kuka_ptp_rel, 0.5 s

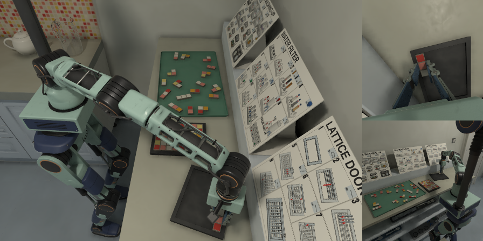R joints 38 74 21 35 -22 73 -101, 622 -368 40, 0 0 -100, -97 25 0, 24. Torso joints 403. Base. Camera 515 -697 835, -4 69 -73, 100 7 1

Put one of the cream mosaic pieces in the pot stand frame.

PTP_REL {A1 0.04, A2 -0.15, A3 -0.17, A4 0.57, A5 0.15, A6 -0.42, A7 1.07}
GRIP(18.0)
